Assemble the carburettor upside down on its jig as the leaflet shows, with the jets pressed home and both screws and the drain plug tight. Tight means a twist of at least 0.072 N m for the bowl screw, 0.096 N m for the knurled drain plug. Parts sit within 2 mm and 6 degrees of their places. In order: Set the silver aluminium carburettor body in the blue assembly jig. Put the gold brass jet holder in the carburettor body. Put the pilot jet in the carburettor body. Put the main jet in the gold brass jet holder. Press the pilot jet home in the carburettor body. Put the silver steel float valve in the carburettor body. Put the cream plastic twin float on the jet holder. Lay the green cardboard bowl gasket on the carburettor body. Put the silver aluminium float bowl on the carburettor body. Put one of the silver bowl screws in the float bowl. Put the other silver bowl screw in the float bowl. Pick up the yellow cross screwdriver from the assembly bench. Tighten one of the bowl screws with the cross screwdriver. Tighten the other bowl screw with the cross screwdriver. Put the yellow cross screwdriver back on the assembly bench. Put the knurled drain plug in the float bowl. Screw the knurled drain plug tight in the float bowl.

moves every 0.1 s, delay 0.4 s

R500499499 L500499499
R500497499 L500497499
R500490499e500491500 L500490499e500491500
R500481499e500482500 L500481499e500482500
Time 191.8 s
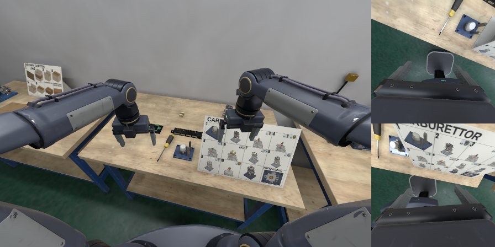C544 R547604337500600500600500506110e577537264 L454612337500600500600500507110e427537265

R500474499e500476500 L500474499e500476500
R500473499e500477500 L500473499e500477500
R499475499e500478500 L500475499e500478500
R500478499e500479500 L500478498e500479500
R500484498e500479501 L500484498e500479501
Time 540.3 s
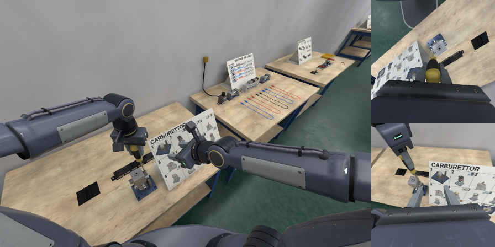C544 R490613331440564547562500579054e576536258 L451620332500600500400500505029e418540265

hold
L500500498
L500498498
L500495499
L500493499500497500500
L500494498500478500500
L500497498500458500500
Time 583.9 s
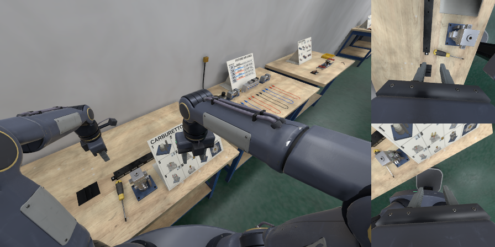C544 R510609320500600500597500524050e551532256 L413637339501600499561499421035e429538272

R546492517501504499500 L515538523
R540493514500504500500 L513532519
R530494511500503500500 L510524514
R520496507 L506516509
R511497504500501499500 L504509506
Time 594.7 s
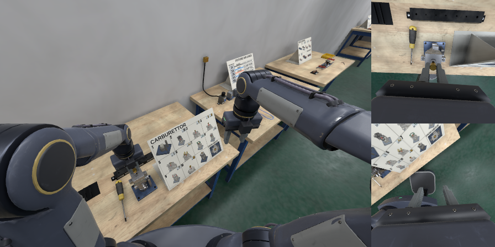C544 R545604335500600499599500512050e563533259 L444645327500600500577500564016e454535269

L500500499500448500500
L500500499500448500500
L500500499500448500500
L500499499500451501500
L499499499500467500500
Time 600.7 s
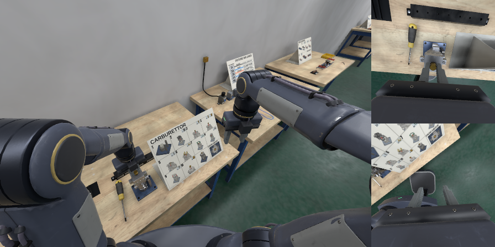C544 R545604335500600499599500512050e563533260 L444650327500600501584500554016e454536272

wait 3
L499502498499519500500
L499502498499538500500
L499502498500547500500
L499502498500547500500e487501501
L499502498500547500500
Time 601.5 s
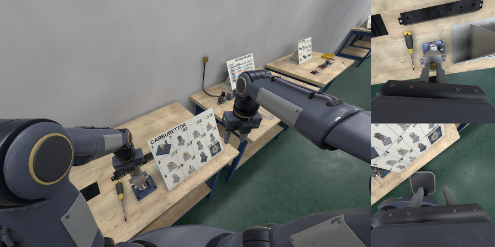C544 R545604335500600499599500512050e563533260 L444650327500600501592499538016e450535271

L499502499500548501500
L499502499500548500500
L499502499500548500500
L499502498500548500500
L499502498500548500500
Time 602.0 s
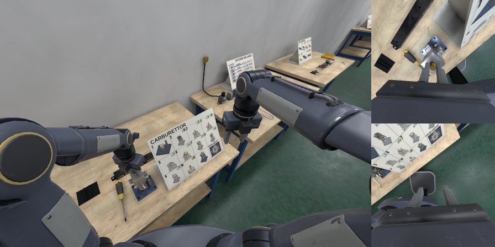C544 R545604335500600499599500512050e563533260 L444650327501600500594499465016e442536271

L499502499500548500500
L499502499500547500500
L499502499500548500500e494502501
L499502498501545500500
L499502498501530500500
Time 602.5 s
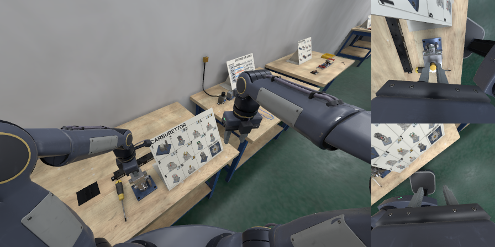C544 R545604335500600500599500512050e563533260 L444650327500600500536500407016e435537271

hold
hold
hold
hold
hold
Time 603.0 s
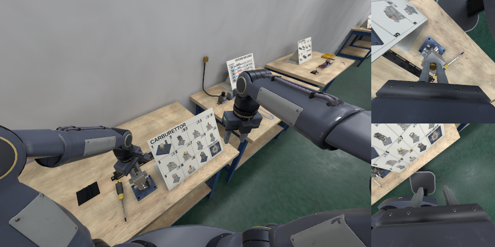C544 R545603335500600500599500512050e563533260 L444649327501600500464500407016e431537271

hold
L499501499500519501500
L499501499500537501500
L499501499500546500500
L499500498500548500500
L499500498500548500500
L500500499500544500500
L500500499500528500500
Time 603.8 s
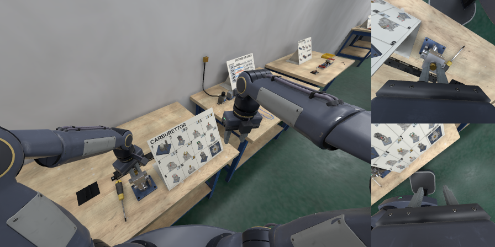C544 R545603335500600499599500512050e563533260 L444649327500600500441500419016e430538271

hold
hold
hold
L500500499500500500515
L500500499500500500510
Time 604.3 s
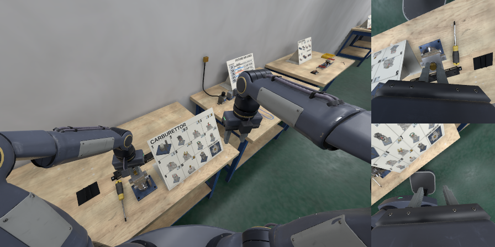C544 R545603335500600500599500512050e563533259 L444649327500600500402500481016e426539271

hold
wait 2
L500499499
hold
hold
L500499499500478500500
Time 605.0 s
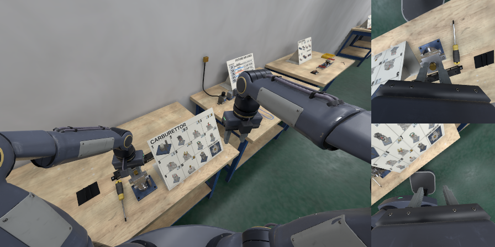C544 R545603335500600499599500512050e563533259 L444650327500600500402500482026e426539271

L500499499500455501500e510497501
L500500499500443501500
L501500499500444500500
L500500499500444500500
L500499499500444500500
L500499499500443500500
L500500499500442500500e514497500
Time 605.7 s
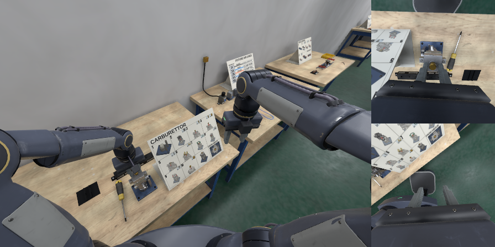C544 R545604335500600499599500512050e563533259 L444650327500600500422500437026e429538271

L500500499500443500500
L500499499500444500500
L500499499500444500500
L500500499500445500500
L500500499500445500500
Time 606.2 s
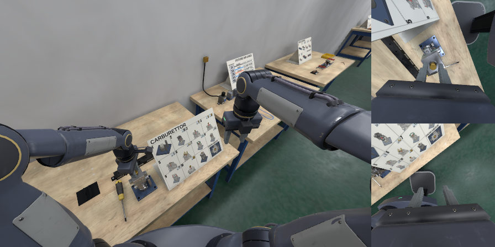C544 R545604335500600499599500512050e563533259 L444650327500600500512500401026e434537271

L500499499500443500500e520498501
L500499499500444500500
L501500499500443500500
L500500499500443500500
L500500499500443500500
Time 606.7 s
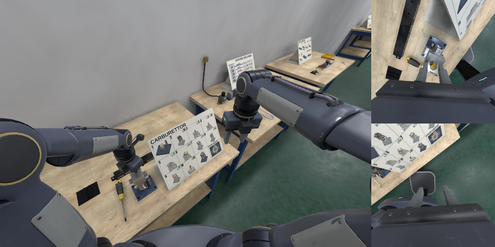C544 R545604335500600499599500512050e563533259 L444650327501600500590500457026e440536271

L500499499500443500500e529503503
L500499499500443500500
L500499499500443500500
L500500499500443500500
L500500499500443500500
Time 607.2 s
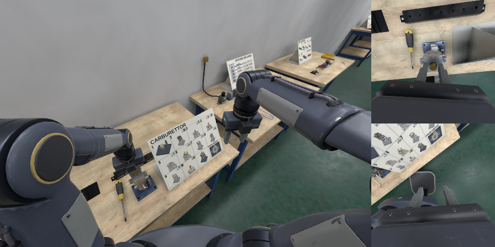C544 R545604335500600499599500512050e563533259 L444650327500600500585500553026e452536272

L500500499500444500500
L500499499500444500500
L500499499500449500500
L499500499500466500500
L499500499
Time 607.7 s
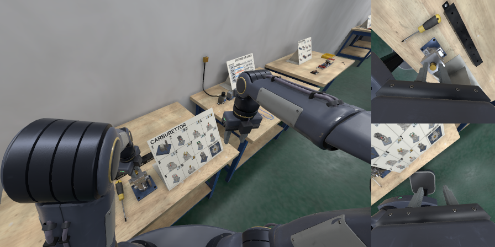C544 R545604335500600499599500512050e563533259 L444650327500600500500500600026e467538274

hold
hold
hold
hold
hold
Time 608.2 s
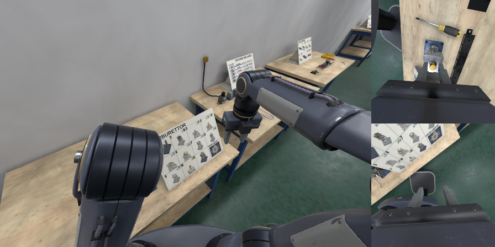C544 R545604335500600499599500512050e563533259 L444650327500600500435500576026e479543276

L500499498500500500495
hold
hold
L500500499
L500500499500500500495
hold
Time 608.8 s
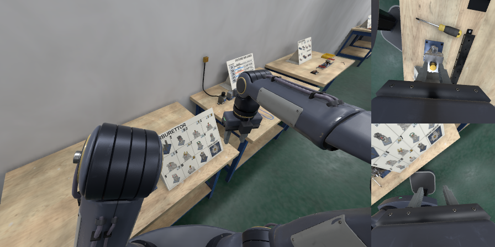C544 R545604335500600499599500512050e563533259 L444650327500600500435500576026e479543276

L500500499500500500495
hold
L500500499501500500495
hold
hold
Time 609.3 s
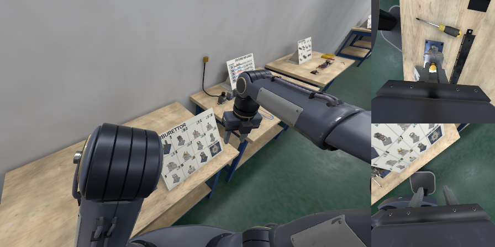C544 R545604335500600499599500512050e563533259 L444650327500600500435500576017e479543276

L500500499500500500500
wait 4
L499500499500521500500
L499500499500541500500e478491496
L499500499500552500500
L500500499500552500500
L500500499500552500500
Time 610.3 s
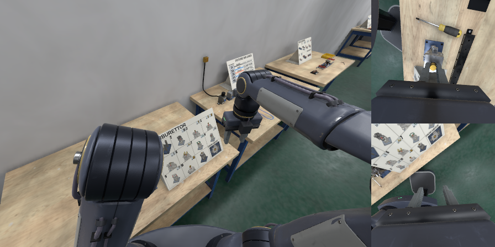C544 R545604335500600499599500512050e563533259 L444650327500600500435500576016e479543275

L500500499500553500500
L500500499500552499500
L500500499500552499500
L500500499500552500500
L500500498500552500500e479498499
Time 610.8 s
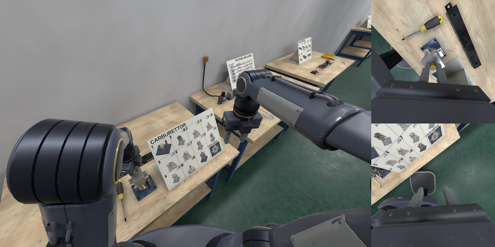C544 R545603335500600499599500512050e563533259 L444650327499600500514500599016e465538273

L500500498500553500500
L500500499500552500500
L500500499500551500500
L500500499500553500500
L500500498500552500500
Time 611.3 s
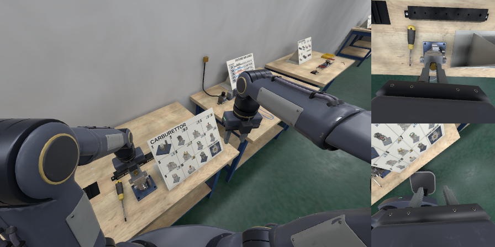C544 R545604335500600500599500512050e563533259 L444650327500600500588500548016e451536272

L499500498500553500500
L499500498500553500500
L499500499500553500500e490502502
L500500499500553500500
L500500499500553501500
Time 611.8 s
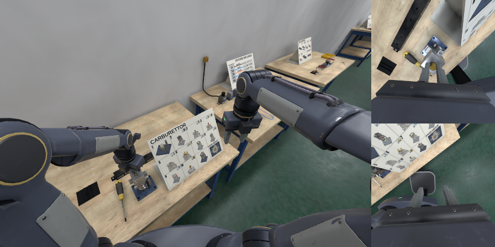C544 R545604335500600499599500512050e563533259 L444650327500600500591500459016e441536271

L500501499500552501500
L500501499500552500500
L499501499500551500500
L499501499500552500500
L500501499500553500500
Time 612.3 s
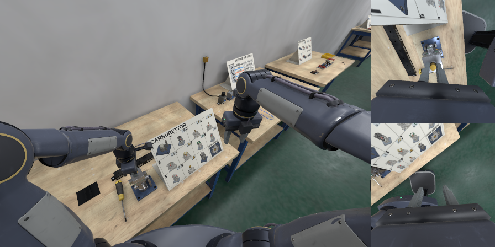C544 R545604335500600500599500512050e563533259 L444650327500600500520500402016e434537271

L499500499500553500500
L499500499500552500500e495502501
L500500499500549500500
L500500499500532500500
hold
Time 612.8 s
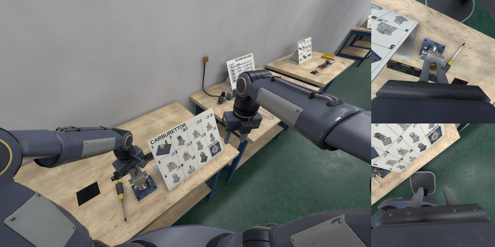C544 R545604335500600499599500512050e563533260 L444650327500600500433500426016e429538271

L500500499500502500500
hold
hold
L500500499500500500515
L500500499500500500510
